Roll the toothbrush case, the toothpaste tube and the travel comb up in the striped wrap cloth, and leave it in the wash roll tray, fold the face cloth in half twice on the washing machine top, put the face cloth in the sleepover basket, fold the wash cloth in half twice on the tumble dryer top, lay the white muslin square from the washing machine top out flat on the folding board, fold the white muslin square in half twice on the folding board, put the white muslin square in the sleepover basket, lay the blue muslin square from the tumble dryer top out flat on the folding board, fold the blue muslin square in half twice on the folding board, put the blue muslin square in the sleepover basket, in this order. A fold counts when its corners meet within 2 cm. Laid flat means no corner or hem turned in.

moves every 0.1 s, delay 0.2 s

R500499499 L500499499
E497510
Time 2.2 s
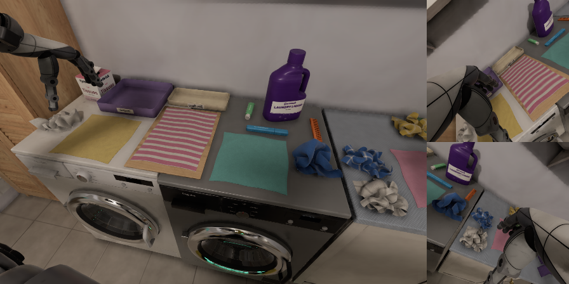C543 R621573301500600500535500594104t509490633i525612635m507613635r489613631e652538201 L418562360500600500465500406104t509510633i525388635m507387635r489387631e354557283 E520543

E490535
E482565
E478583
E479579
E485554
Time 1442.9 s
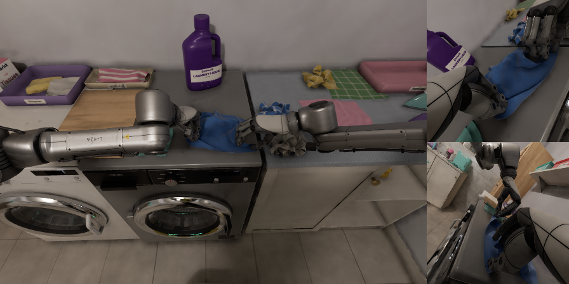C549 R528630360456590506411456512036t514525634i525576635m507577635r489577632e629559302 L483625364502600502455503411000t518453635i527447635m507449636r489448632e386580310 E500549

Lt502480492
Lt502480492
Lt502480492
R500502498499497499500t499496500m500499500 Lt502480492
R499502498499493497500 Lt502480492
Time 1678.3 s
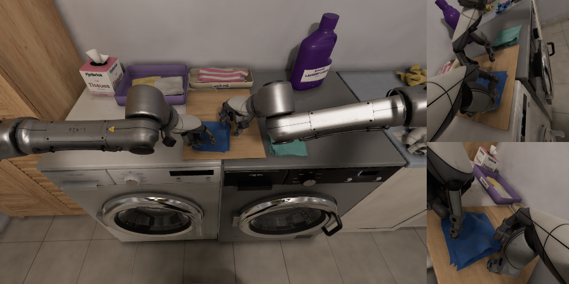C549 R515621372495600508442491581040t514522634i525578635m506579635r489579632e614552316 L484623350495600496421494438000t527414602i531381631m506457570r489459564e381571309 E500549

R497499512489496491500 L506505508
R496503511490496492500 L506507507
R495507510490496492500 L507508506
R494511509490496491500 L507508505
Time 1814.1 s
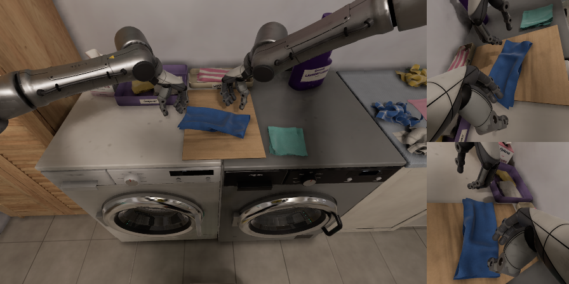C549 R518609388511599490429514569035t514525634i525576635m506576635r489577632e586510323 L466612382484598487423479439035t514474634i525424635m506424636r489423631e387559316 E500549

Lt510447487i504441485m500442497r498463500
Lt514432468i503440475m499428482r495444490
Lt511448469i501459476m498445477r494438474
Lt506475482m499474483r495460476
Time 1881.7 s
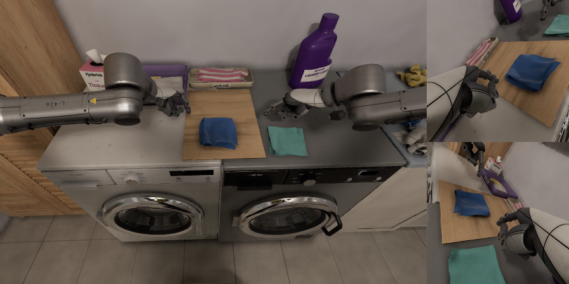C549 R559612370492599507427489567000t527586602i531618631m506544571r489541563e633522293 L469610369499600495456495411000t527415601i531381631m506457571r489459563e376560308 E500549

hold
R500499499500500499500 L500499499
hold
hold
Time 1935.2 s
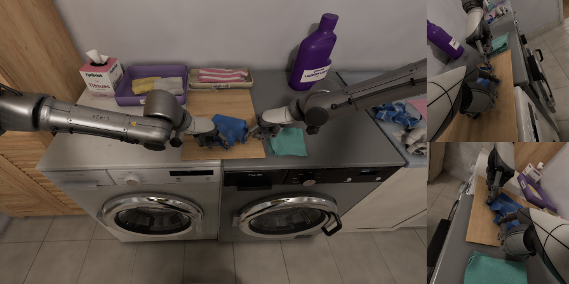C549 R545632366499600501407499537000t527585602i531618631m506543571r489541563e616524311 L494633357501600500409501459000t527415602i532380631m506456570r489460563e390557319 E500549

R498501499 L493500498
R498501499 L494500498
L497501498
R499500499i500500499
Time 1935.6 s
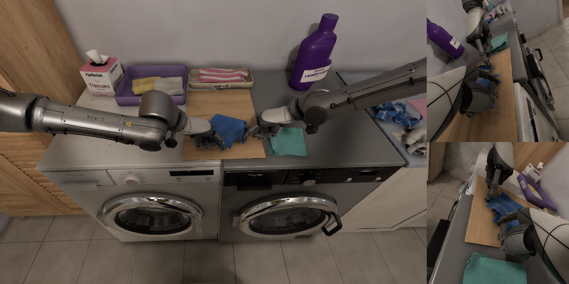C549 R544632366499600501407499537000t527585602i531618631m506543571r489541563e615524312 L491632356501600500409501459000t527415602i531382631m506456570r489460563e388556318 E500549

hold
hold
hold
R500496498 L499497498
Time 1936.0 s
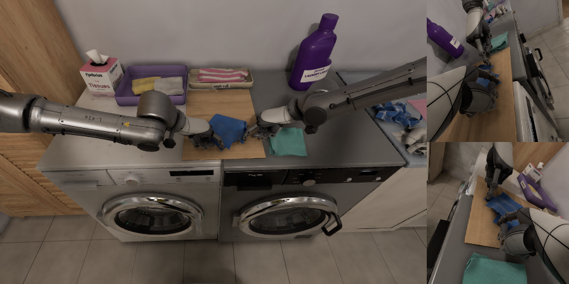C549 R544632366499600501407499537000t527585602i531619631m506543571r489541563e615524312 L491633356501600500409501459000t527415602i531382631m506456570r489460563e387556317 E500549

R500492499i500500501 L499493498i499502501
R499489499 L500490499
R498490498 L501490499i500498500
R499493498 L500493499i501498499
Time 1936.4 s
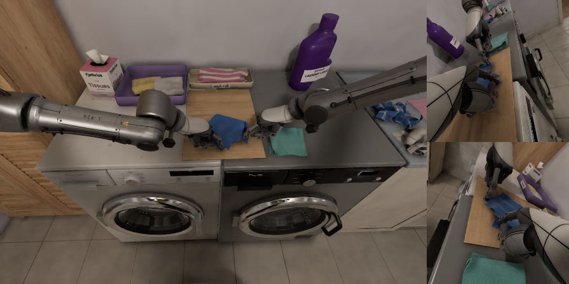C549 R544631366500600501407500537000t527585602i531619631m506543571r489541563e616523311 L490632356501600500409501459000t527415602i531384632m506456570r489460563e387555317 E500549

hold
hold
Li500499500
hold
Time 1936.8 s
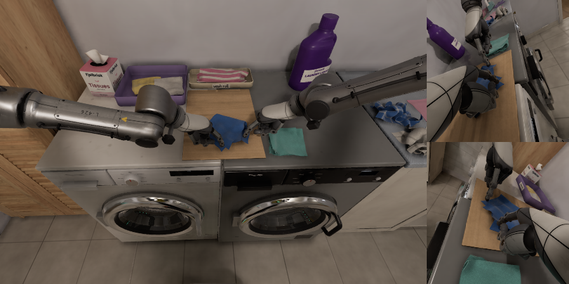C549 R544628366500600501407500537000t527585602i531619631m506543571r489541563e616522310 L490629356500600500409500459000t527415602i531382631m506456570r489460563e387553317 E500549

hold
L501499499
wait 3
R503489495500502500500 L493488499500497500500
R507479492500504500500 L486476500500494500500
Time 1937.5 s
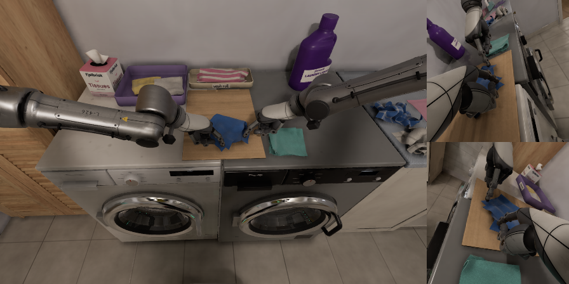C549 R544628366500600501407500537000t527585602i531619631m506543571r489541563e616522310 L491629356500600500409500459000t527415602i531381631m506456570r489460563e387553317 E500549

R508473491500505500500 L482470500500493500500
R508474492500506500500e514492484 L483472500500492500500
R508477494500507500500e517499483 L484476502500490501500
R509483496499508500500e517505485 L485481503499489501500
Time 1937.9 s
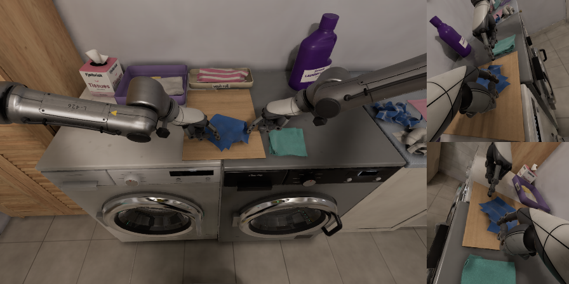C549 R547621364500600501409500541000t527585602i531619631m506543571r489541563e619516306 L486621356500600500412500453000t527415602i531381631m506456570r489460563e383548314 E500549

R509487500500511500500 L485486505499486500500
R509490502500513500500 L486490506500484500500
R509492503500514500500 L486492506501484500500
R509493503500513500500 L487493506500485500500
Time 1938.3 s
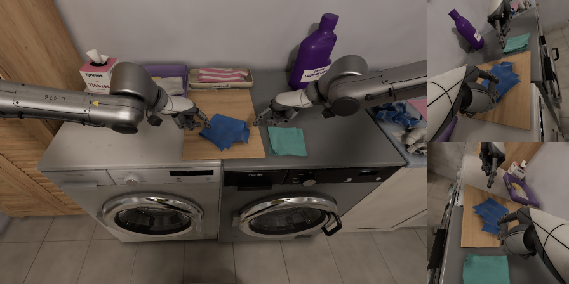C549 R551613363500600500415500552000t527585602i531619631m506543571r489541563e626516299 L479613358500600499421500439000t527415602i531381631m506456570r489460563e378544310 E500549

R505495501500508500500 L492495503500491500500
hold
hold
R500499500501500500500
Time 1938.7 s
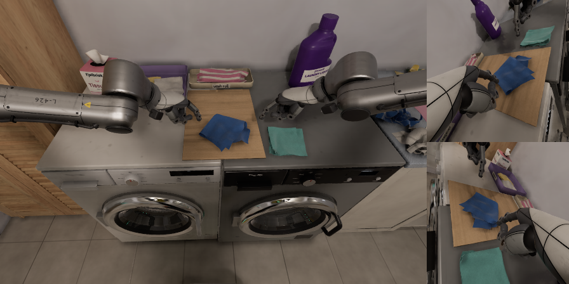C549 R554611365500600500425500566000t527585602i531619631m506543571r489541563e631519295 L474610361501600499435500424000t527415602i531381631m506456570r489460563e375545308 E500549

R500499499
hold
hold
hold
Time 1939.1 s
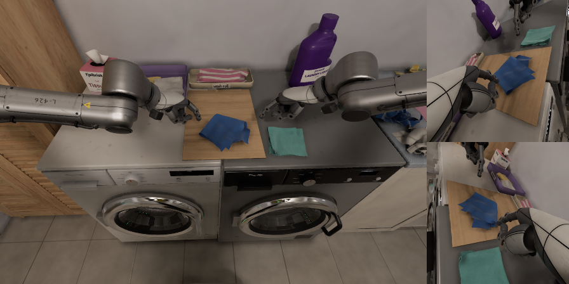C549 R554610365500600501425500567000t527585602i531619631m506543571r489541563e631519294 L474610361500600500435500424000t527415602i531381631m506456570r489460563e375545308 E500549

hold
R499500499
R499500498
hold
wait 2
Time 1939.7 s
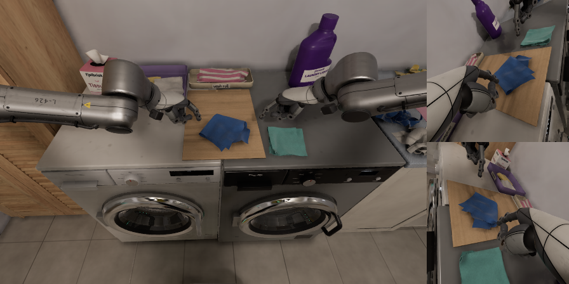C549 R554611365500600501425500567000t527585602i531619631m506543571r489541563e631520295 L474610361500600500435500424000t527415602i531381631m506456570r489460563e375545308 E500549

Lt499502502
Lt496514515i498502502m500502512r500502505
Lt489549533i496504503m500490542r499502528
Lt485577530i495506503m500455560r499478559
Lt487570516i496505502m501432549r499441560
Lt492550499m501444521r500425535
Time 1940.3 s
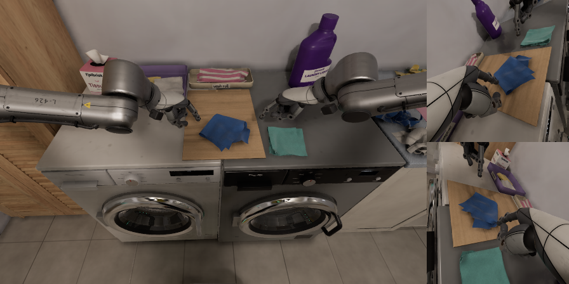C549 R554611365500600501425500567000t527585602i531619631m506543571r489541563e631520294 L474610361500600500435500424009t520444628i528383633m505455600r489464582e375545308 E500549

Lt496525496m500474504
Lm500490499r500479499
Lr500495499
Rt499498503m500500499
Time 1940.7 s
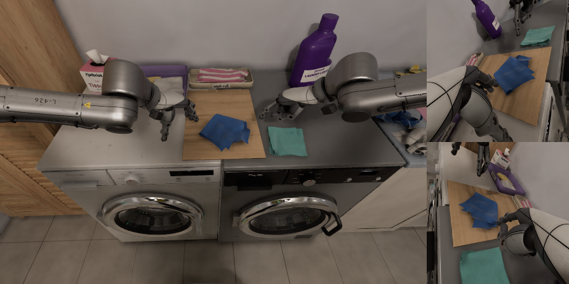C549 R554611365500600501425500567000t527585602i531619631m506543571r489541563e631520294 L474610361500600500435500424103t509508634i525387635m506391636r488389632e375545308 E500549

Rt496486515i498498501m500498509r500498505
Rt491461530i496496502m500512541r500496526
Rt484422530i495492504m500546560r498528561
Rt487428517i496492503m501568550r497567560
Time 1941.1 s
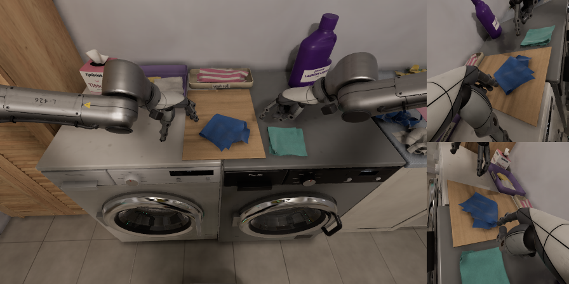C549 R554611365500600501425500567000t525578611i530618632m505541576r489539567e631520295 L474610361500600500435500424104t509510633i525387635m506387635r488386631e375545308 E500549

Rt491447501i498498501m501550521r499567536
Rt496474496i499501500m500523503r501540507
Rm500512500r502516498
Rr501510499
